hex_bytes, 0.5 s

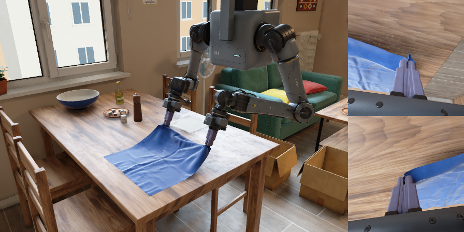R -47 564 1372, -30 92 -24, 63 1 -78, 2. L 147 565 1133, -30 92 -24, 63 0 -78, 2. Base. Camera 658, -1 36 93, 100 2 0

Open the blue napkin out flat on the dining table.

BAA80695E7FB9FB7F9FC5B9E8069587FCA127FEFFF800800800
